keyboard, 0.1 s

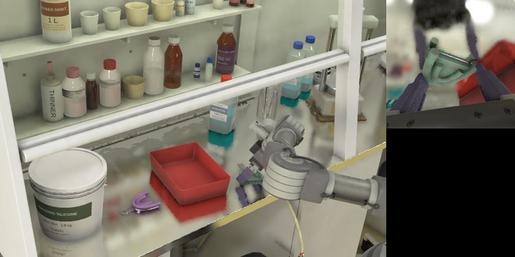R 230 989 1506, -43 87 25, -50 0 -86, 82. Camera 1869, 3 49 87, 100 -6 0

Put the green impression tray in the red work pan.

> r6 x10
